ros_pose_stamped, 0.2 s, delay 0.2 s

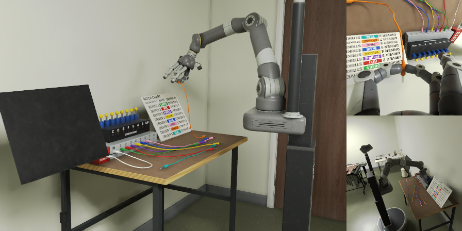R 654 -263 367, 41 22 -89, 14 94 30, 4, tips 0 -17 157, 30 95 177, 0 10 160, -30 95 177. Base. Camera -202 1986 545, 36 -92 -16, -93 -37 1
pose: {position: {x: 0.6542, y: -0.2631, z: 0.3667}, orientation: {x: 0.100, y: 0.966, z: 0.134, w: 0.198}}
gripper: {position: 0.0045}
thumb: {thumb_x: 0.0000, thumb_y: -0.0174, thumb_z: 0.1572}
index: {index_x: 0.0303, index_y: 0.0948, index_z: 0.1766}
middle: {middle_x: 0.0000, middle_y: 0.0104, middle_z: 0.1596}
ring: {ring_x: -0.0303, ring_y: 0.0949, ring_z: 0.1765}
base: {forward: 0.0000, left: 0.0000, turn_left: 0.000}

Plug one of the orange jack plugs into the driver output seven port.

pose: {position: {x: 0.6717, y: -0.1823, z: 0.2868}, orientation: {x: 0.100, y: 0.967, z: 0.172, w: 0.159}}
gripper: {position: 0.0000}
thumb: {thumb_x: 0.0000, thumb_y: -0.0013, thumb_z: 0.1477}
middle: {middle_x: 0.0000, middle_y: -0.0165, middle_z: 0.1412}
